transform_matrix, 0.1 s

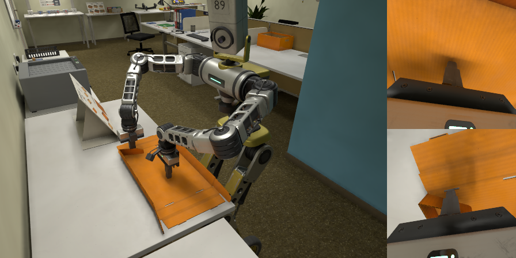R 459 -168 19, 0 0 -100, -100 0 0, 0. L 390 74 15, 1 0 -100, 0 -100 0, 0. Base. Camera 741 861 727, -45 -74 -50, -86 52 0
right matrix: 0.004 -1.000 -0.001 0.459 -1.000 -0.004 -0.003 -0.168 0.003 0.001 -1.000 0.019; gripper: 0.000
left matrix: 1.000 -0.002 0.010 0.390 -0.002 -1.000 0.001 0.074 0.010 -0.001 -1.000 0.015; gripper: 0.000
base: 0.000 0.000 0.000

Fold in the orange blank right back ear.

right matrix: 0.004 -1.000 -0.004 0.487 -1.000 -0.004 -0.001 -0.130 0.001 0.004 -1.000 0.020
left matrix: 1.000 0.002 0.007 0.389 0.002 -1.000 0.003 0.075 0.007 -0.003 -1.000 0.009
